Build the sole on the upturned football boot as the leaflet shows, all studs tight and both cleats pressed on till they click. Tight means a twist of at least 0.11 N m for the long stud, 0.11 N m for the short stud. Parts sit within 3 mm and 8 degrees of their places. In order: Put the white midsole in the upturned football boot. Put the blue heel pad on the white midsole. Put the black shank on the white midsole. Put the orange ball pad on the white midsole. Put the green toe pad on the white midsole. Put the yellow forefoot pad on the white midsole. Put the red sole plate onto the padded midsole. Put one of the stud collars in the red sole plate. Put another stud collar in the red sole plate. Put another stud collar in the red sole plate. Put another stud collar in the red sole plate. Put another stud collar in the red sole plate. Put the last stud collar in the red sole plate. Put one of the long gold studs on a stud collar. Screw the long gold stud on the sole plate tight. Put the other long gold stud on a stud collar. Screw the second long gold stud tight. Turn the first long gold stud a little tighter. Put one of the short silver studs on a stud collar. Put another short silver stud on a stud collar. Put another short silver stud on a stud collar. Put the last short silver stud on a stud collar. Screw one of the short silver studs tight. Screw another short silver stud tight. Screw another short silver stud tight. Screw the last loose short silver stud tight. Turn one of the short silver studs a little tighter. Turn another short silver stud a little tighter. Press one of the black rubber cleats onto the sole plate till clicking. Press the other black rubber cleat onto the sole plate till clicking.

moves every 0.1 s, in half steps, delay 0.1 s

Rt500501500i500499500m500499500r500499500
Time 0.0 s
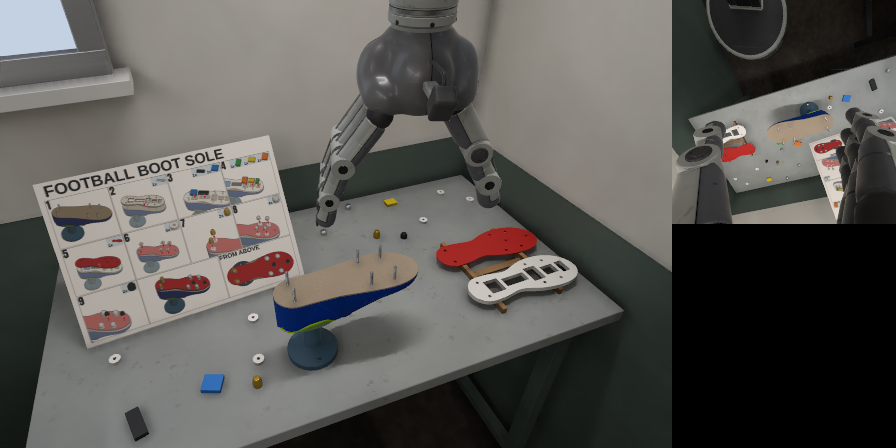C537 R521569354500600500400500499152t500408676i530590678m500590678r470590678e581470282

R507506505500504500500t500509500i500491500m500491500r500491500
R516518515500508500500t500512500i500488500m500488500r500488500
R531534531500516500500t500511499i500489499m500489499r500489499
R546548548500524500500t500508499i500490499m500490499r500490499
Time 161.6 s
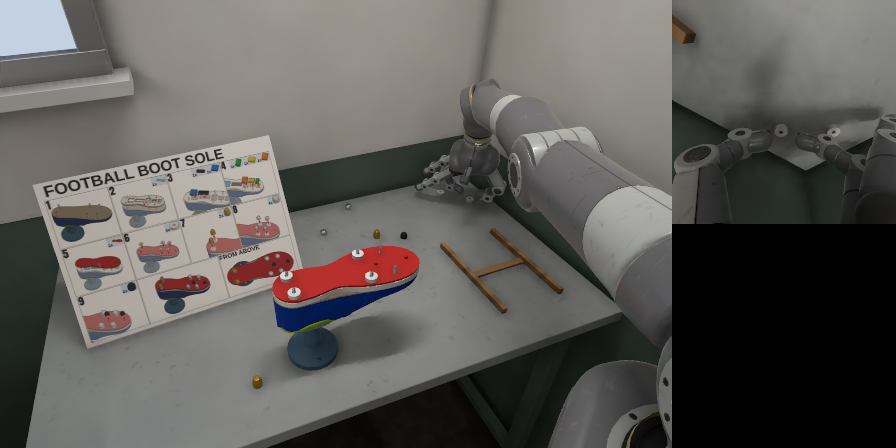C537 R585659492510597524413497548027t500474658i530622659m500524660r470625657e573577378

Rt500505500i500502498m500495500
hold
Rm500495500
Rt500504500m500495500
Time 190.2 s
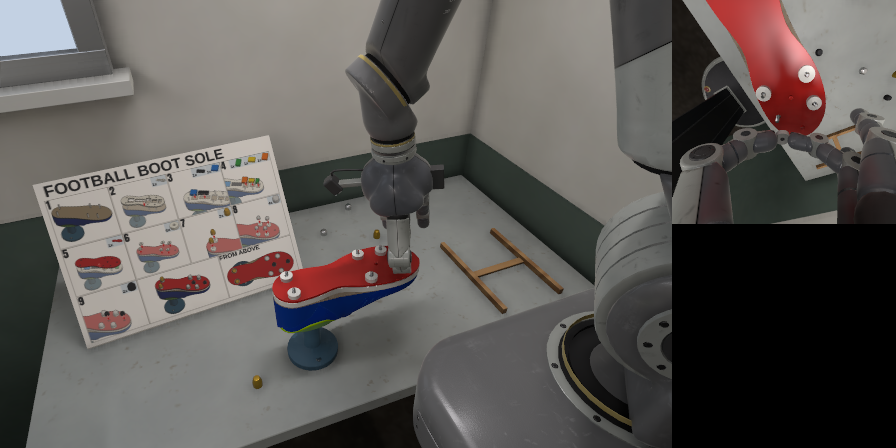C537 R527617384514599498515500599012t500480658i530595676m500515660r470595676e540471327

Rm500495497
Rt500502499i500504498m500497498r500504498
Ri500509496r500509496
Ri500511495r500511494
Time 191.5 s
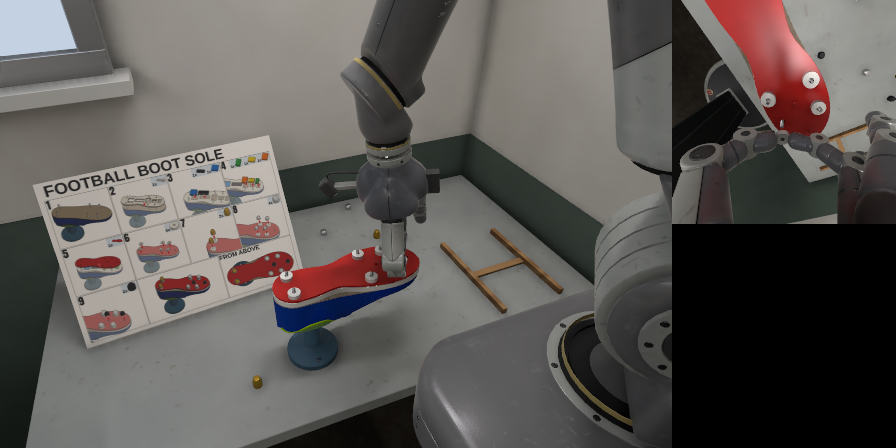C537 R525617382514599498517500599012t500480658i530610668m500515660r470609668e539471327

R492506500
R494508500
R499510499
R503510500
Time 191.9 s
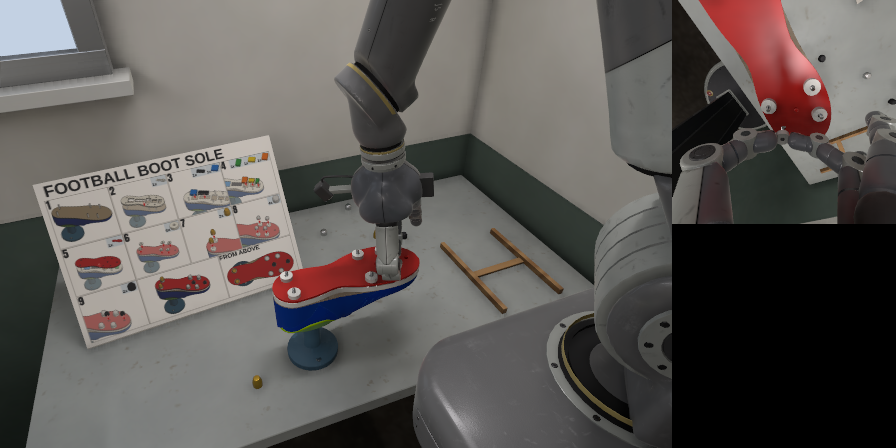C537 R523619382514599498517500598012t500480658i530610668m500515660r470610668e537472328

R503510500
R500510500
R501510499
R501510499
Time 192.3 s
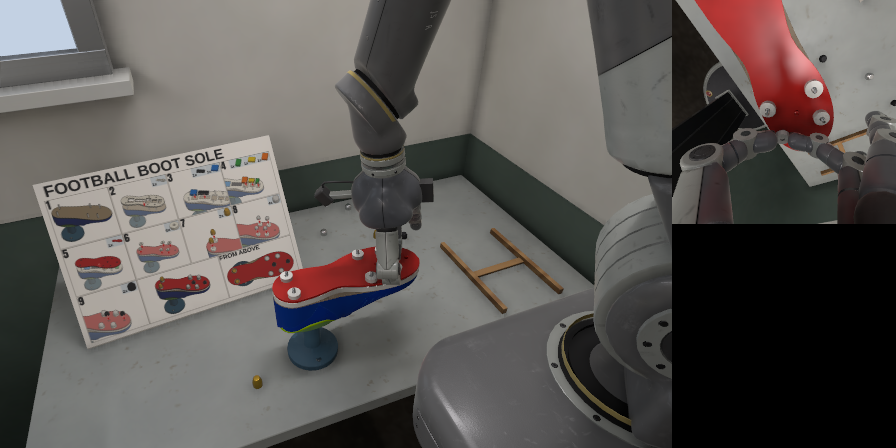C537 R523621382514599498517500599012t500480658i530610668m500515660r470610668e535473329

R500510500
hold
hold
hold
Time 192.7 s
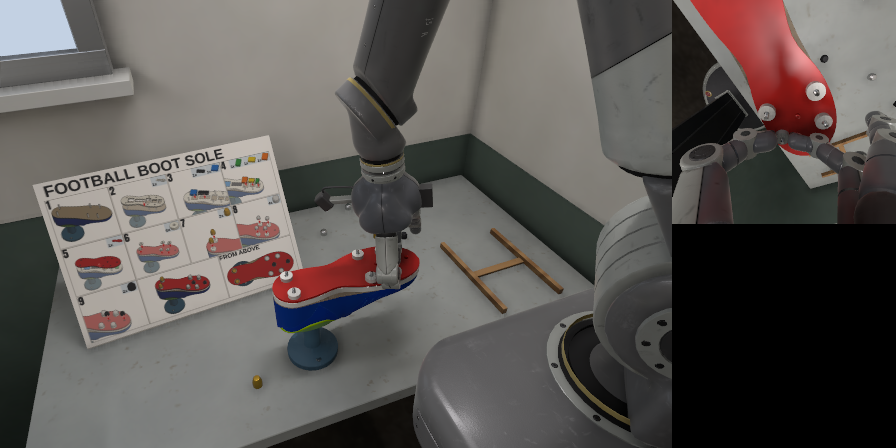C537 R523623382514599498517500599012t500480658i530610668m500515660r470610668e534474330

Rt500501500m500498500
Rt500499500m500499500
Rt500498500m500502500
Rt500497500m500503500
Rt500496500m500505500
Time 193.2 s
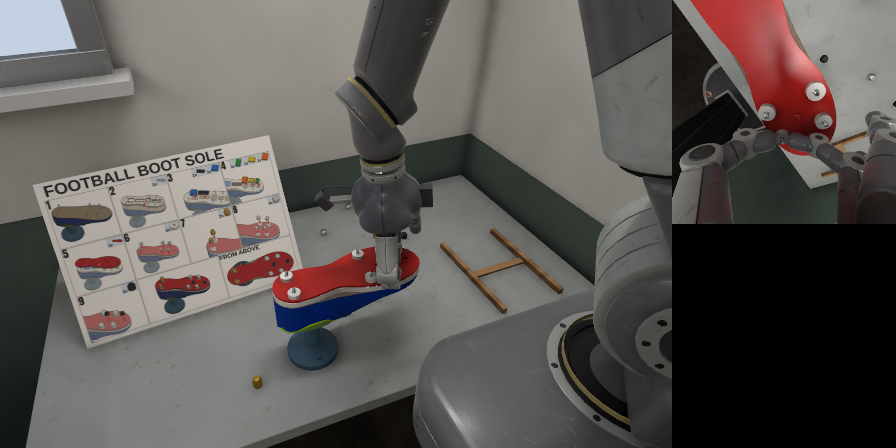C537 R523623382513599498517500599013t500479658i530610668m500515660r470610668e534474330

Rt500495500i500505496m500508500r500506496
Rt500497500i500510493r500510493
Ri500511492r500511492
Ri500509493r500509493
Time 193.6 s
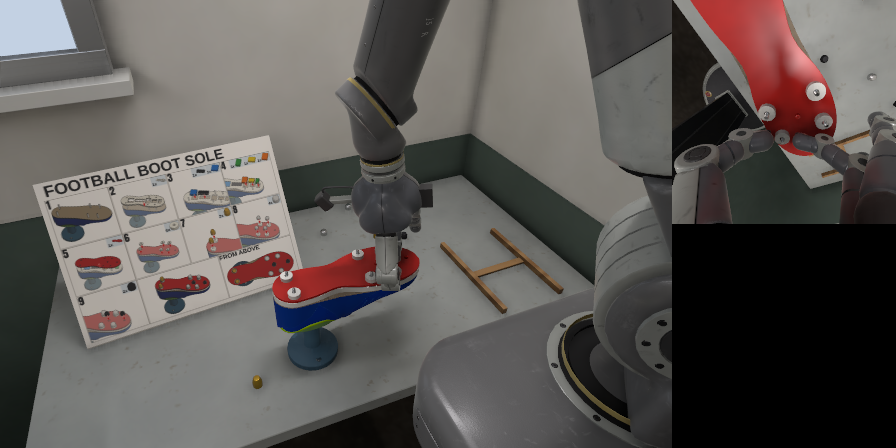C537 R523623382513599498517500599023t500475658i530612667m500521660r470612666e534474330

Rr500506495
Ri500503497
Ri500502498r500502498
hold
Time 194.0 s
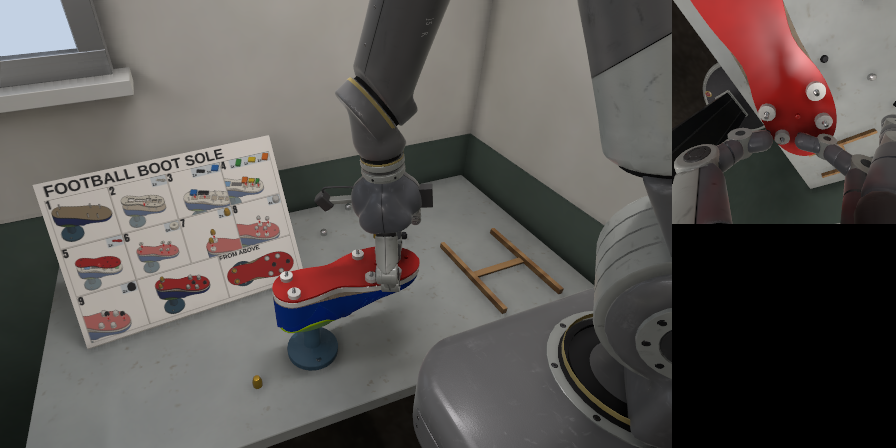C537 R523623382513599498517500599027t500474658i530623658m500524660r470623658e534474330

hold
R500490500
R500476500
R500460500
R501452501
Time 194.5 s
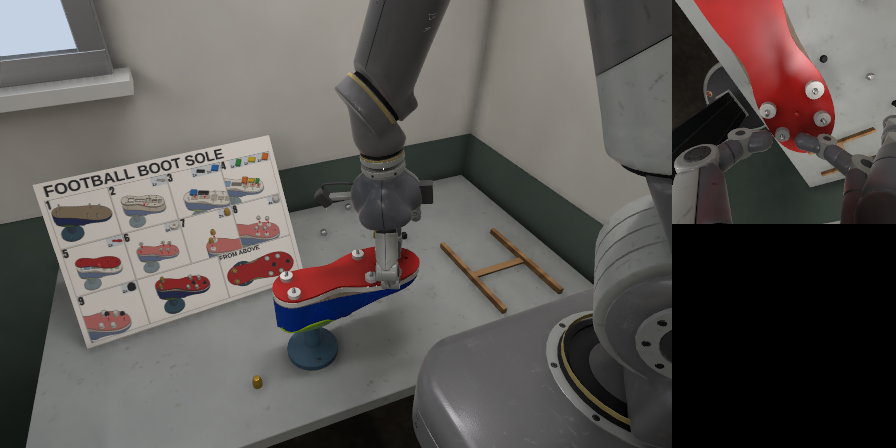C537 R523621382513599498517500599027t500474658i530624657m500524660r470624657e536473329

R500458503
R500470500
R500484500
hold
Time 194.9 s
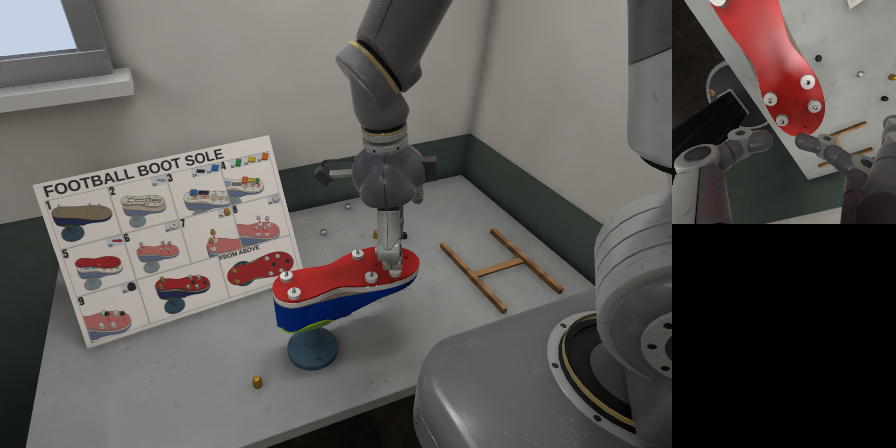C537 R523612382513599498517500599027t500474658i530624657m500524660r470624657e544470324

hold
hold
Rt500498503m500503503
Rt500485513m500516513
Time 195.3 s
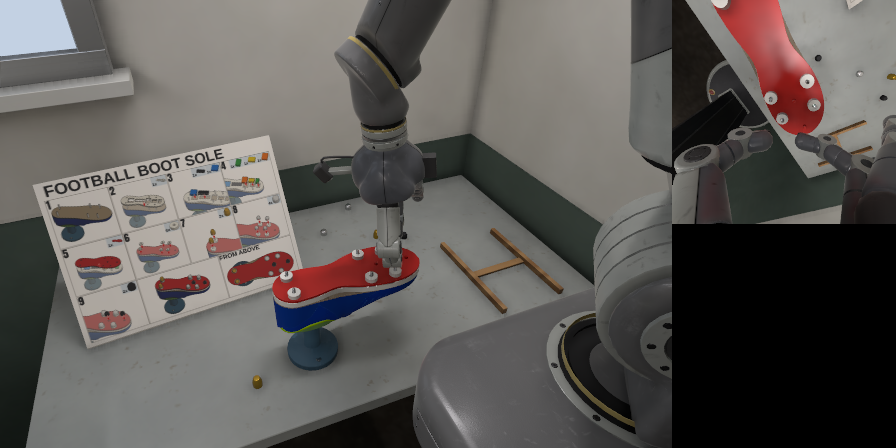C537 R523611382513599498517500599027t500474658i530624657m500524660r470624657e544470324

Rt500461521m500541520
Rt500446516m500551515
Rt500452507m500545506
Rt500468498m500525499
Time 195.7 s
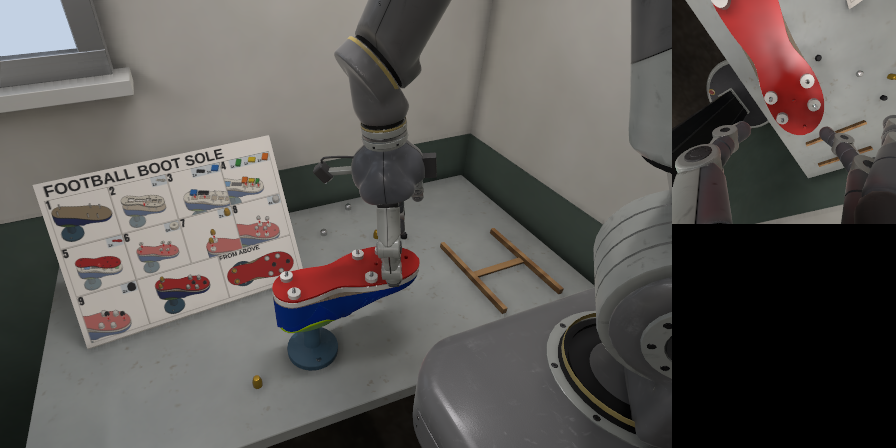C537 R523611382513599498517500599096t500442678i530624657m500560680r470624657e544470324

Rt500482496m500515497
Rt500492497
Rm500505499
R493500498500498500500t500507500m500492500
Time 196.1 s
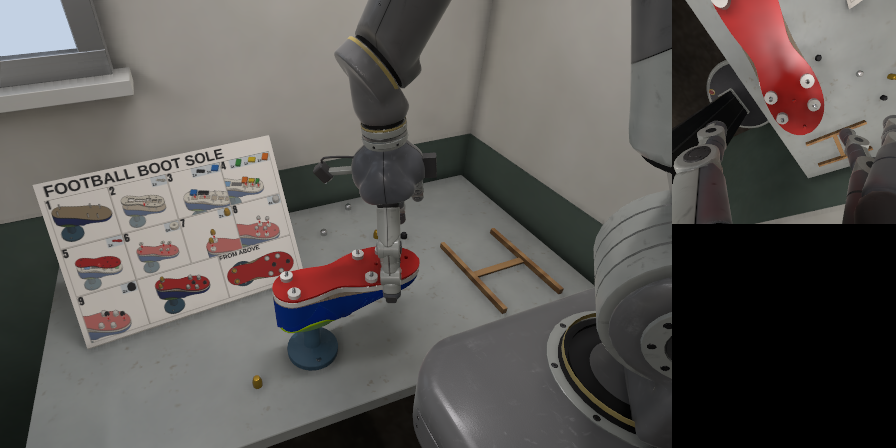C537 R523611382513599498517500599152t500409677i530624657m500588678r470624657e544470324

R479500497500494500500t500511499m500488500
R463500495499488501500t500511500m500489500
R449502495500484503500t500509499m500490499e476506495
R437502492501482504500t500507500m500489500
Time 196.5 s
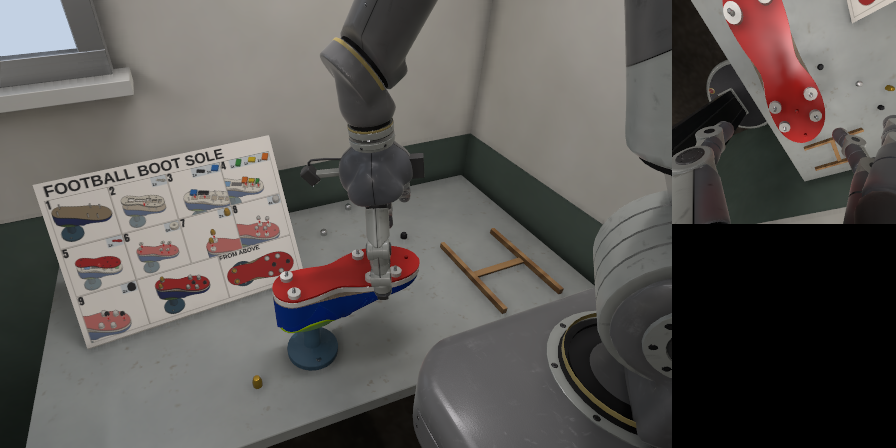C537 R519611382513599498513500599137t500419676i530624657m500578678r470624657e542470324

R430500491500480503500t500507500m500489500
R427500491500478503500t500506500m500488500
R420500492500476506500t500507500m500489500
R420506489500476506500t500507499m500489500
